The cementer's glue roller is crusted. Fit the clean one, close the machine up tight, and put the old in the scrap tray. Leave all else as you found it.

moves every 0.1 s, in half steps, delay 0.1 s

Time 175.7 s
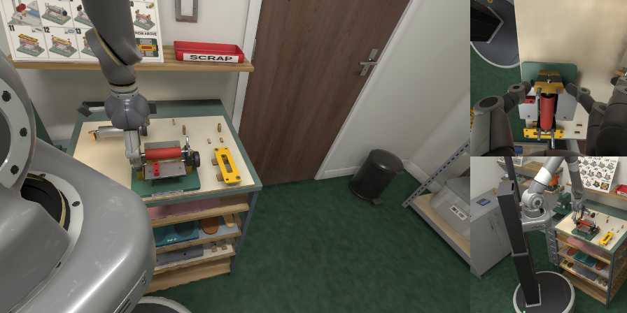C541 R447614372500600500471500596067t500454676i530624657m500544678r470622659e457452338

Rt500504500m500496500r500503497
Rt500505500m500495500
Rm500495500
Rt500505500m500495500r500503497
Rt500505500m500495500
Rt500505500m500495500
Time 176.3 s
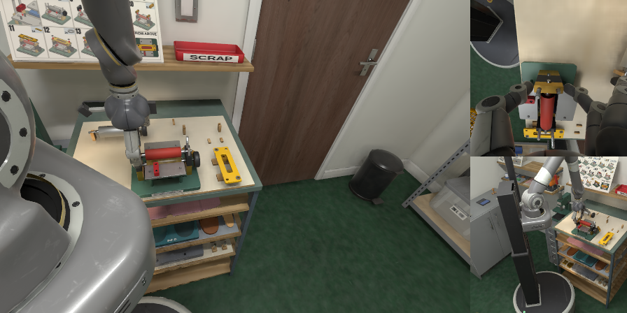C541 R447614372500600500471500596056t500459676i530624657m500538678r470621660e457452338

Rt500501500m500499500
Rt500504499i500499501m500492498r500503498
Rt500510498i500495504m500483496r500499501
Rt500515497i500491507m500477494r500494505
Ri500492506r500492506
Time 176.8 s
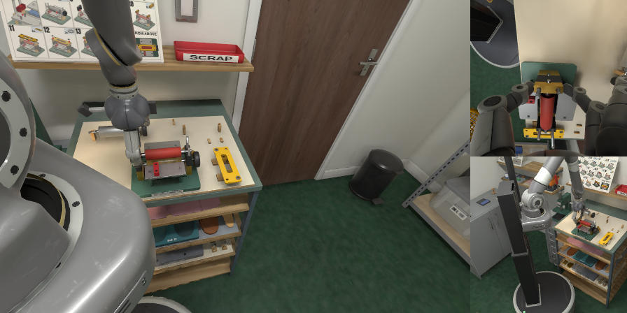C541 R447614372500600500471500596051t500461676i530619662m500535678r470620661e457452338

Rt500516497i500492506m500477494r500491507
Ri500492505r500493505
R500498500i500492505r500492505
R500488500t500515496i500492505r500495503
R499476498i500492505r500495503
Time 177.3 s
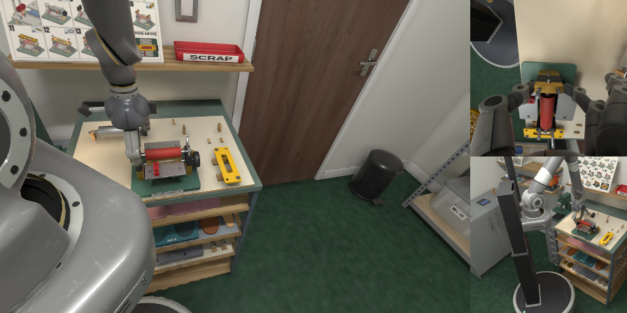C541 R447613372500600500471500596050t500462676i530608669m500535678r470608670e457452338

R499462498i500492505r500494503
R500452500i500492504
R500454500r500495503
R502464499r500495502
R500480500i500497501
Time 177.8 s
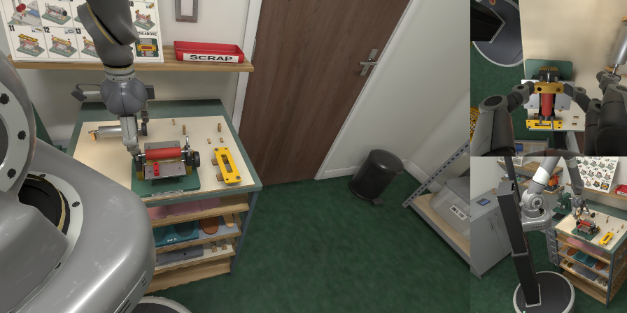C541 R447603372500600500471500596050t500463676i530597675m500536678r470601674e459445331

hold
Rr500497501
hold
R500496500
R498474504500506500500
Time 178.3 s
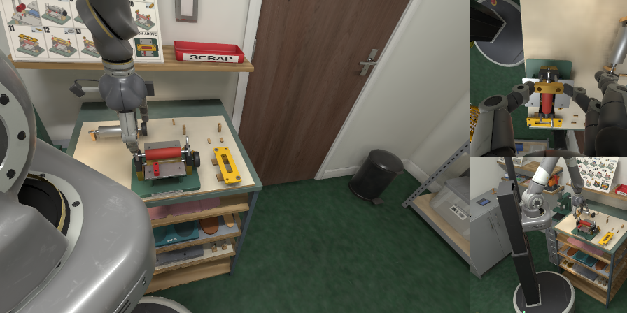C541 R447601372500600500471500596050t500463676i530594676m500536678r470595676e460444329

R495454512500516500500
R486456524500538500500
R478472539500558500500
R474504547500566500500
R476534546500566500500
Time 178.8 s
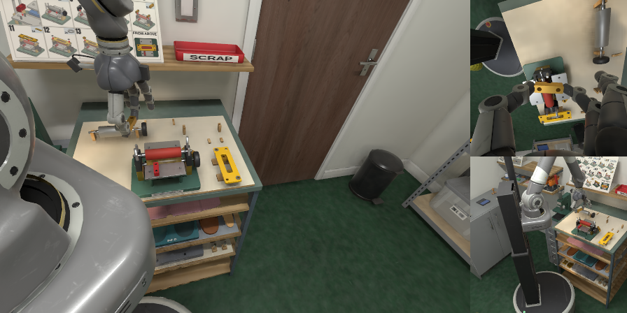C541 R443593378500600500505500600050t500463676i530594676m500536678r470595676e457441324

R481568536500554500500
R484592528501540502500
R490606519501526502500
R495608509503516500500
R498600504503508500500
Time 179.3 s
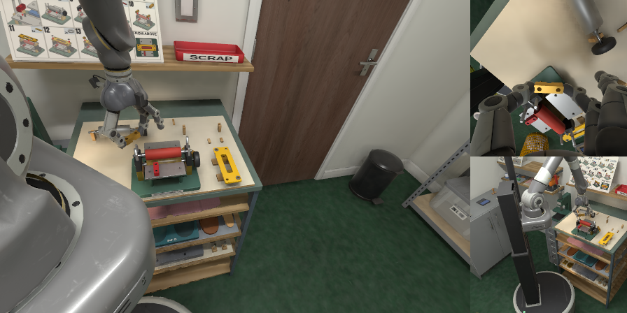C541 R439618387500600499546501589050t500463676i530594676m500536678r470595676e447460345

R498588501
R500562500503500500500
R502536499
R500516500
hold
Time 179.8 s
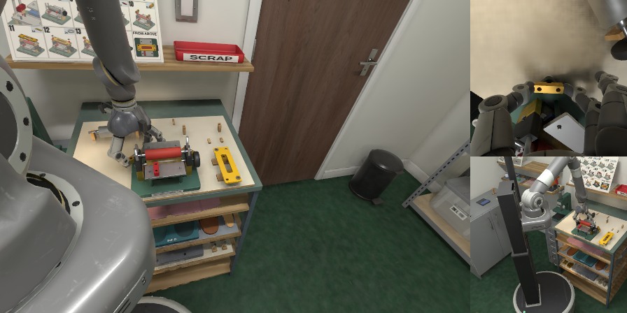C541 R438633387500600500547500588050t500463676i530594676m500536678r470595676e445471352

R500498500
hold
hold
Rt500511498m500482496
R500500500t500504499m500494499
Rt500499500m500501500
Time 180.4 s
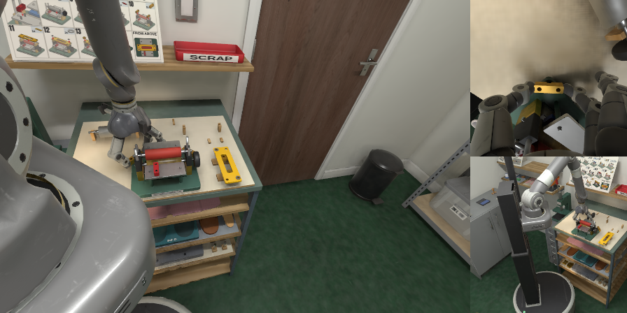C541 R438633387500600500547500588050t500462676i530594676m500536678r470595676e445472352

R500496500t500498500m500502500
R502474499t500497500m500503500
R503448497500498500500t500496500m500503500
R509420495500492500500t500493500i500514493m500506500r500514493
R515400493500486500500i500517491r500517491
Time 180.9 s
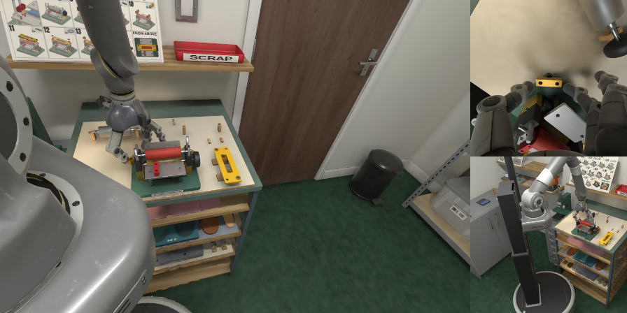C541 R439623387500600501545499589060t500457676i530598675m500541678r470598675e447463347

R527396488497476500500i500517490r500517490
R543402483497464500500i500516489r500516489
R559420477497450500500i500513490r500513490
R572440472499440498500i500509493r500509493
R578464469499434498500i500505496r500505496
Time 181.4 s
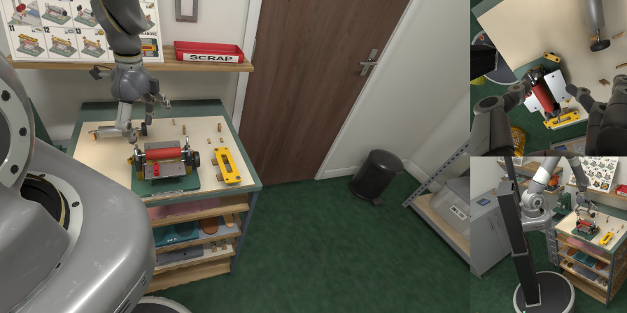C541 R452599382500600501507499600067t500454676i530622659m500544678r470622659e461445330

R574488470497436500500
R553520480497456500500
R530540489498476501500
R509530495
R502510499
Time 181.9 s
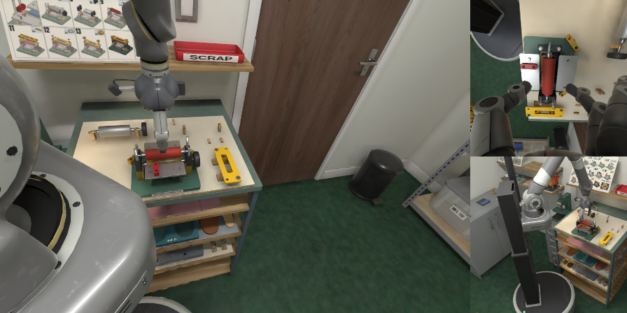C541 R464602377499600500471500596068t500454676i530624658m500544678r470625657e472446330

hold
hold
R501516502t500504500m500496500
R501534502t500512500m500488500
R500548500t500504500m500494499r500499500
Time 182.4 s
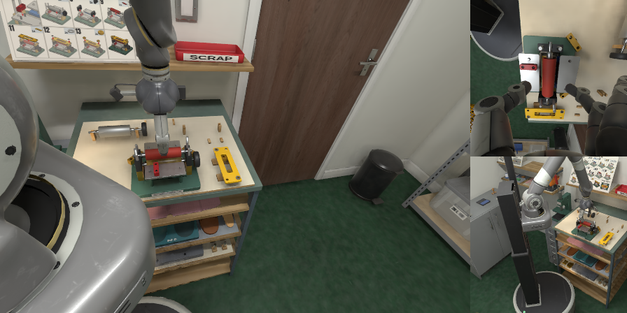C541 R464605377500600500471500596064t500455676i530624658m500542678r470625657e471447331

R500550500t500502500m500498500r500500499
R500542500t500501500m500499500r500501499
R500530500t500507499i500499501m500490498r500502498
R500516497t500503500i500501499m500497500r500504496
Rt500502500i500501499m500497500
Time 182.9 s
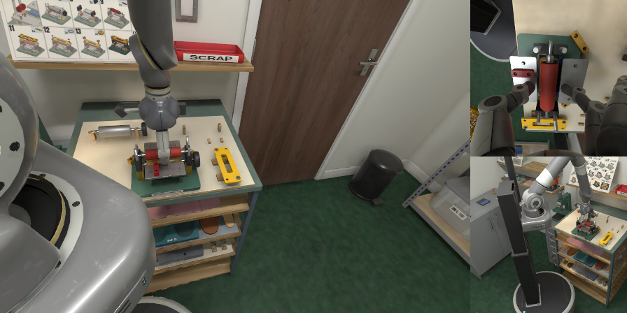C541 R464616377499600500471500596045t500463675i530624658m500531677r470620661e471455340

Rt500507499i500498501m500490498r500502498
R500500500t500502500i500501499m500497500r500504496
Rt500502500r500505495
Rt500504501m500498502
Rm500497501
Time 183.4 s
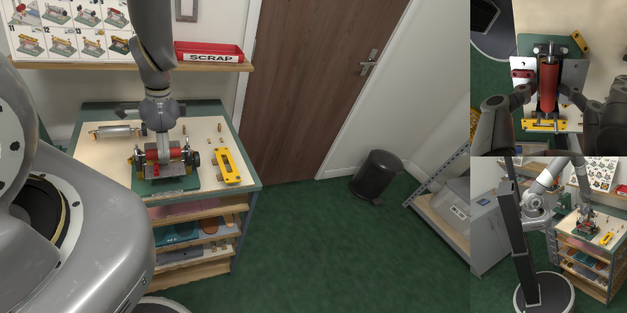C541 R464616377500600500471500596038t500467676i530622659m500528678r470619662e470455340

Rt500504500m500496500
Rt500505500m500494500
Rt500505500
Rt500505500m500500499
Rt500503499m500494498r500505495
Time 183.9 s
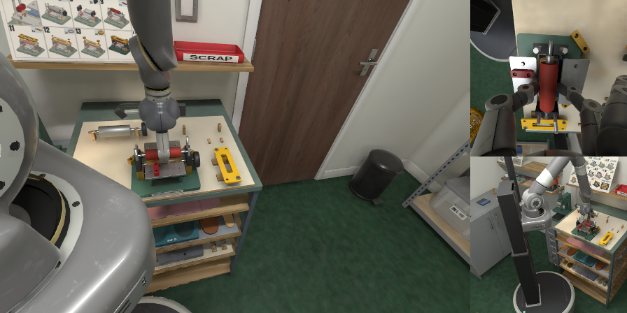C541 R464616377500600500471500596028t500472676i530622659m500524679r470619662e470455340

Rt500508497i500499501m500484494r500502498
Rt500513495i500495504m500476491r500498501
Rt500514494i500491507m500475490r500495504
Rt500515495i500492507r500495504
Ri500492506r500497502
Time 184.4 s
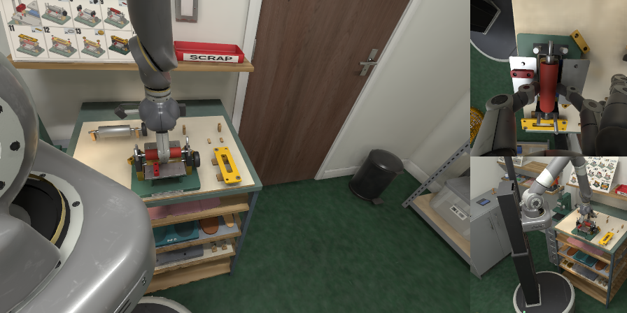C541 R464616377500600500471500596025t500474675i530615665m500522678r470612668e470455340

Ri500492505r500497502
R500496500i500495503
R500488500r500497502
R500476500
R500458500
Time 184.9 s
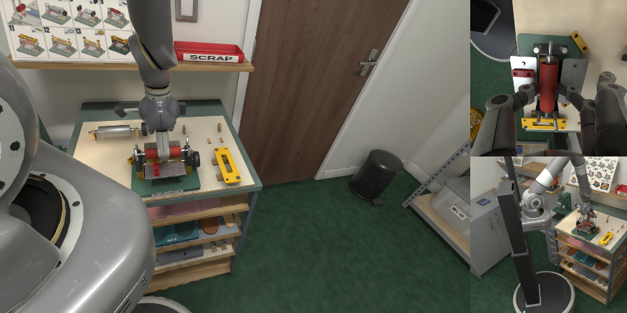C541 R464614377500600500471500596025t500474675i530602674m500522678r470608671e471454338

R502444499
R502446499
R500460500
R498480501
hold
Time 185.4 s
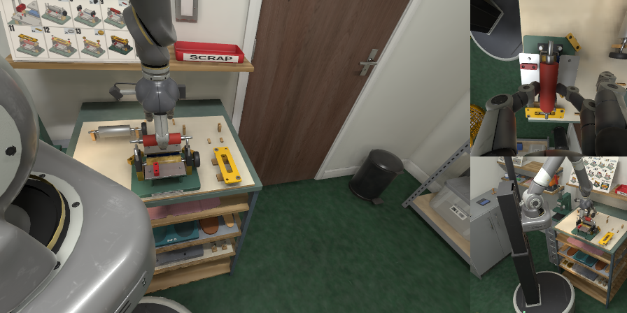C541 R464603377500600500471500596025t500474675i530602674m500522678r470607671e471447331

hold
hold
R507486515
R514476535
R524484563
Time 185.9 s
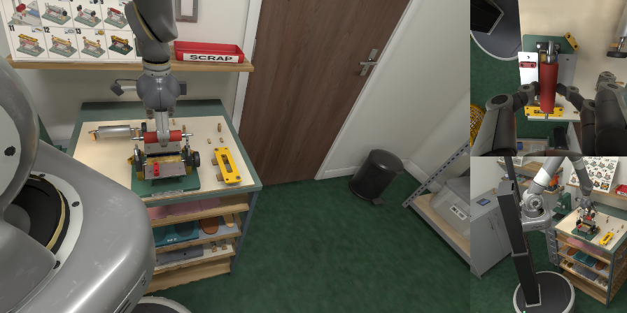C541 R465601379500600500471500596025t500474675i530602674m500522678r470607671e472446330

R533498587
R536506600
R536508600
R534510599e524554545
R536514597e522560546
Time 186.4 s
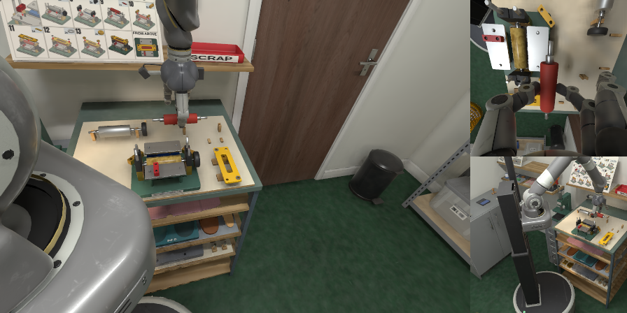C541 R474601407499600499471501596025t500474675i530602674m500522678r470607671e478459341

R536522597e517566549
R533530594e514574548
R531542588
R529552582
R524568571
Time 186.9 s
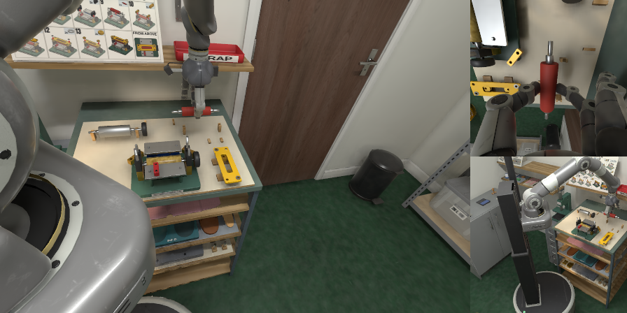C541 R483611432499600499471501596025t500474675i530602674m500522678r470607671e482481355

R520578556
R511574532
R506556513
R500530503
R500508500
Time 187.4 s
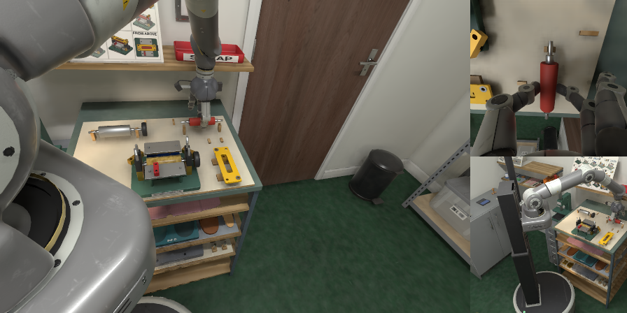C541 R486628440499600499471501596025t500474675i530602674m500522678r470607671e482500361

hold
R502498499502500499500
hold
hold
R500506500
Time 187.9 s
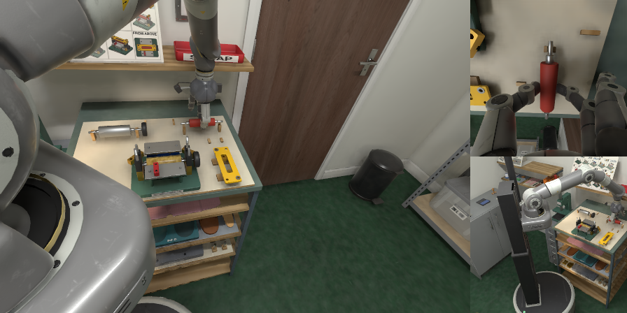C541 R486628440500600500471500596025t500474675i530602674m500522678r470607671e482499361

R502514499
R502518499
R500514500
R500508500
R500502500
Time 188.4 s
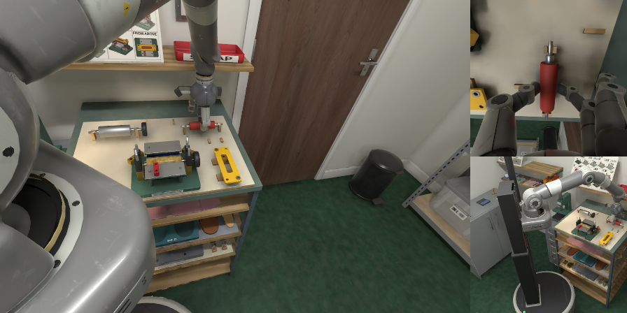C541 R486632440500600500471500596025t500474675i530602674m500522678r470607671e482503362

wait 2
Rt500507498i500503498m500488496
Rt500501500i500501500m500499500
Rt500499500m500501500
R500494500t500497500m500502500
R500474497t500496499m500503499
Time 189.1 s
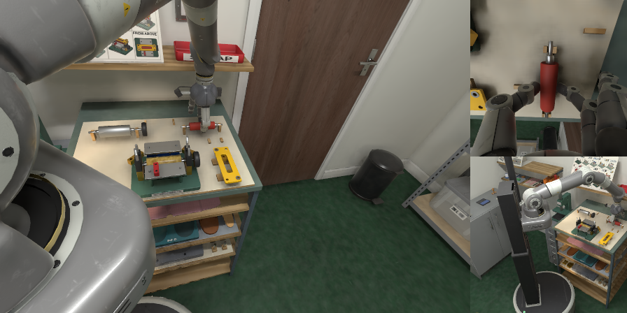C541 R486632440500600500471500596029t500472676i530602674m500525679r470607671e482503362

R501450494t500492500i500506496m500509500r500505497
R499424486t500484500i500513491m500516500r500510493
R497408474t500485500i500516489m500517500
R496404457t500489500i500514489r500508494
R495412440i500510492r500506495
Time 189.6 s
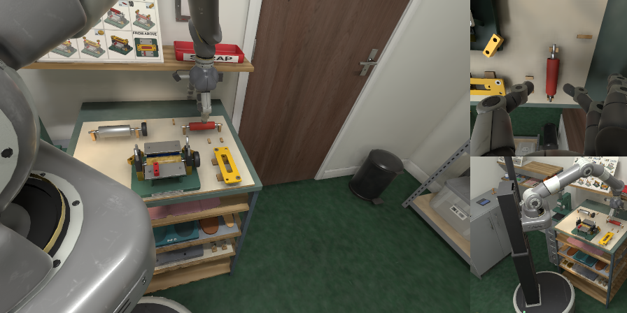C541 R486614436500600501471499596061t500457676i530616664m500541678r470616665e482488358

R492428424i500506495r500505495
R492442411i500503497r500505496
R490458402i500501499
R490472397i500501499r500508493
R489484392i500504496r500505496
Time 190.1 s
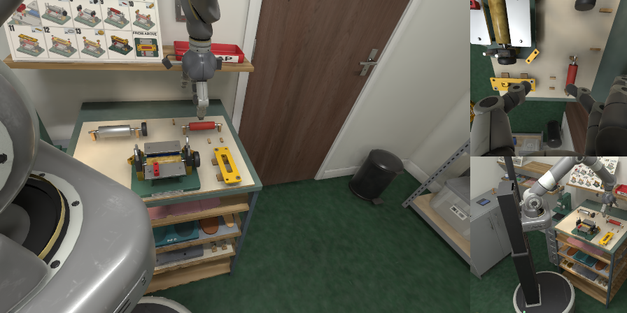C541 R484597413500600501471499596068t500454676i530622660m500545678r470621661e482461343

R489492392i500504497
R489500392
R490508400i500502498
R494526430
R496538464
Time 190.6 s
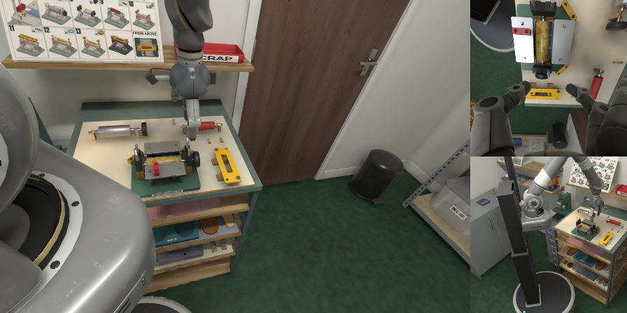C541 R482598384500600501471499596068t500454676i530625657m500545678r470625657e481447328

R497530487
hold
hold
hold
R501520502
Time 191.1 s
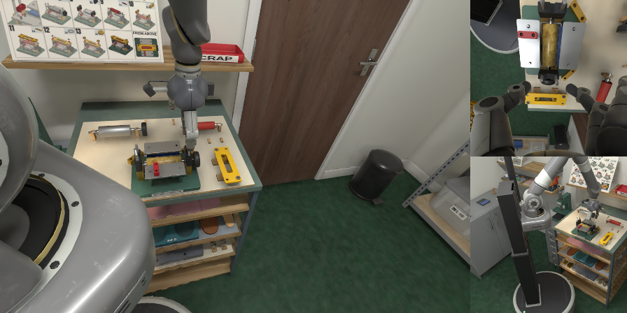C541 R481602382500600500471500596068t500454676i530625657m500545678r470625657e481448330

R501544502
R500560500500498500500
R500564500
R500554500
R500536500
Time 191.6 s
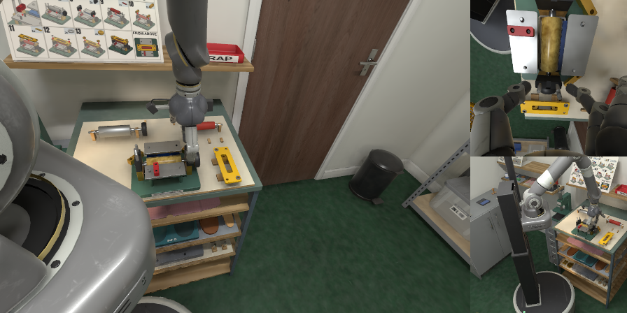C541 R482616382500600500471500596068t500454676i530625657m500545678r470625657e482458340

R499518498
hold
hold
hold
Rt500505500m500495500
hold
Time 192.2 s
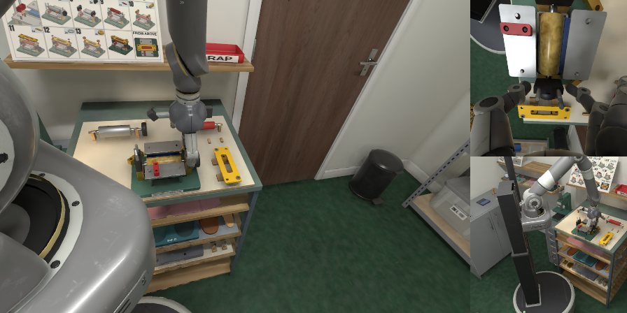C541 R481619382500600500470500596068t500454676i530625657m500545678r470625657e482459341

Rt500505500m500495500
Rt500505500m500495500
Rt500505500m500495500
Rt500505500m500495500
Rt500501500m500499500
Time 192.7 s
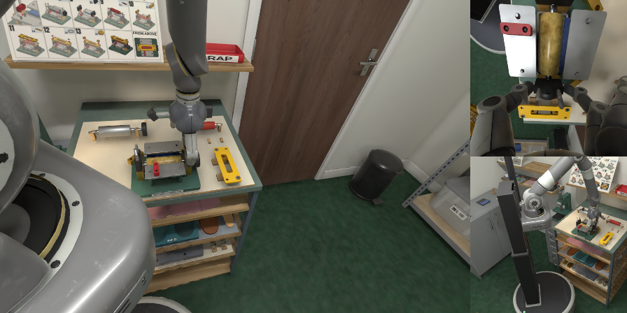C541 R481619382500600500470500596053t500461676i530625657m500537678r470625657e482459341

Rt500505499i500497503m500491498r500498502
Rt500511497i500493506m500481495r500494505
Rt500516496i500493506m500475493r500493506
Ri500492506r500492506
Rt500516496i500492506m500476493r500492506
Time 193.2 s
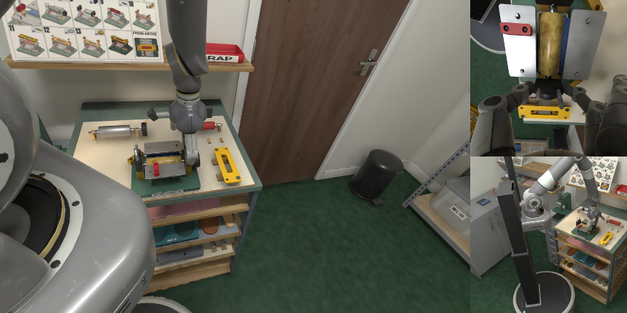C541 R481619382500600500470500596050t500462675i530618663m500535678r470618663e482459341

Ri500492506r500492506
R500496500i500492505r500492505
R500482500i500492505r500492505
R500462500i500492505r500492505
R500434500i500492505r500492505
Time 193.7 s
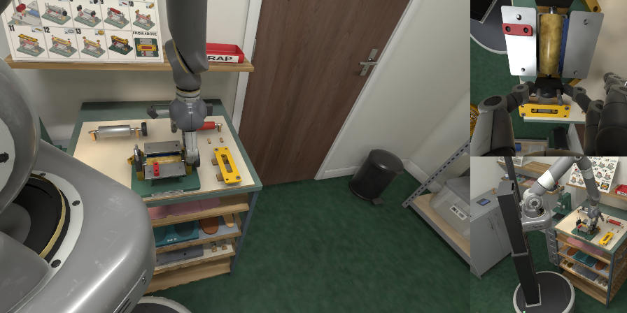C541 R482615382500600500470500596050t500462675i530605671m500535678r470605671e482456338

R500414500
R502418499
R500438500
R500468500
R500490500
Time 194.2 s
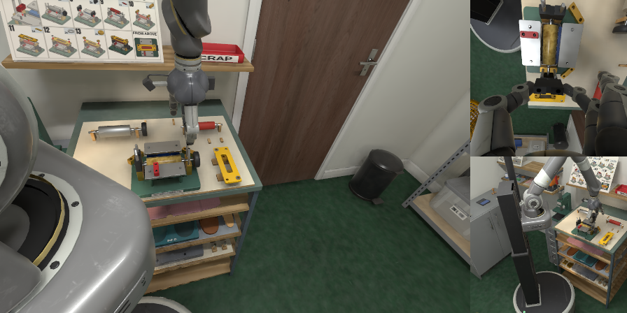C541 R482597382500600501471499596050t500462675i530600675m500535678r470600675e481446327

hold
hold
R490478498
R475458495
R446454485
R417464478
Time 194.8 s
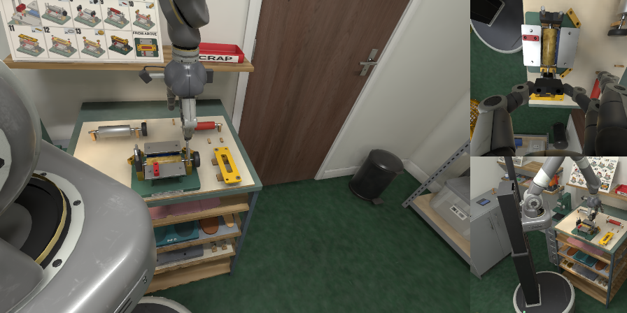C541 R479592382500600500470500596050t500462675i530599675m500535678r470599675e479442323

R402480475
R398494473
R399510474
R402526475
R410548476
